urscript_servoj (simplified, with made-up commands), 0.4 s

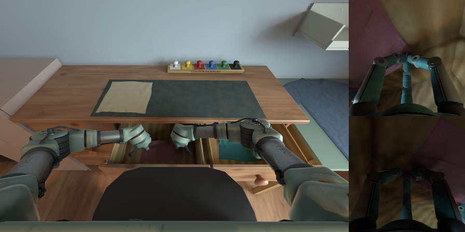R joints 59 14 -102 86 -165 84 153, 497 -39 659, 33 -4 -94, 2 100 -4, 21, tips 0 -19 146, 16 9 146, -16 9 146. L joints 55 34 -96 94 -165 76 146, 496 177 651, 32 3 -95, -1 100 3, 0, tips 0 9 144, 7 -4 143, -7 -4 143. Torso joints 360. Base. Head 0 50. Camera 103 1 1390, 63 0 -77, 0 -100 0
right: servoj([1.0271, 0.2491, -1.7742, 1.4938, -2.8815, 1.4583, 2.6785])
right: rq_move(217)
right: set_thumb([0.000, -0.019, 0.146])
right: set_index([0.016, 0.009, 0.146])
right: set_middle([-0.016, 0.009, 0.146])
left: servoj([0.9557, 0.5848, -1.6793, 1.6326, -2.8716, 1.3180, 2.5425])
left: rq_move(255)
left: set_thumb([0.000, 0.009, 0.144])
left: set_index([0.007, -0.004, 0.143])
left: set_middle([-0.007, -0.004, 0.143])
set_torso([0.360])
set_base([0.000, 0.000, 0.0000])
set_head([0.0002, 0.8800])

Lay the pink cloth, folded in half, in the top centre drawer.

right: servoj([1.0890, 0.2569, -1.7783, 1.5541, -2.7860, 1.5122, 2.6524])
right: rq_move(185)
right: set_thumb([0.000, -0.027, 0.146])
right: set_index([0.024, 0.014, 0.147])
right: set_middle([-0.024, 0.014, 0.147])
left: servoj([0.9567, 0.5856, -1.6794, 1.6345, -2.8714, 1.3193, 2.5424])
left: rq_move(244)
left: set_thumb([0.000, -0.006, 0.135])
left: set_index([-0.012, 0.007, 0.129])
left: set_middle([0.012, 0.007, 0.130])
set_base([0.000, 0.000, -0.0001])
